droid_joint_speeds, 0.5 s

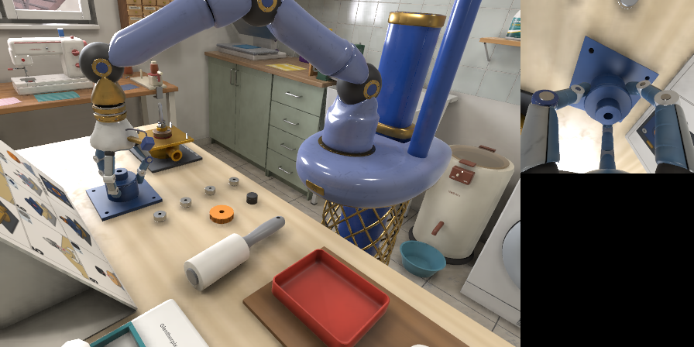R joints 20 53 2 65 -2 62 -11, 621 -192 41, 0 0 -100, 99 -12 0, 57, tips 0 -35 145, 32 20 146, -32 19 146. Torso joints 558. Base. Camera 801 448 410, -60 -64 -48, -75 65 6

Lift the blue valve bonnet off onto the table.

[0.00, 0.01, 0.00, -0.01, 0.00, 0.00, 0.00, 0.70, 0.000, 0.000, 0.000, 0.000, 0.000, 0.000, 0.000, 0.000, 0.000, 0.000, 0.000, 0.000, 0.000]
